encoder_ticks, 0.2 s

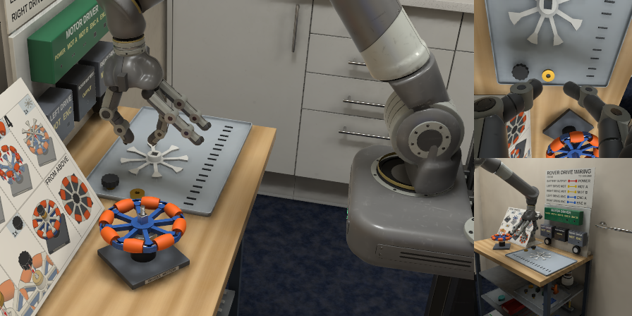R joints -8 28 -20 98 -11 73 146, 584 -75 930, -10 1 -100, -99 3 10, 28, tips 0 -27 176, 30 125 157, 0 25 178, -30 125 157. Torso joints 680. Camera 221 1160 1640, 11 -85 -51, -99 -16 5
1962,2365,1821,3159,1928,2876,3704,28,0,-27,176,30,125,157,0,25,178,-30,125,157,680

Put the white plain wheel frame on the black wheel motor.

2023,2399,1808,3155,1960,2830,3651,28,0,-26,176,30,124,157,0,24,178,-30,125,157,680
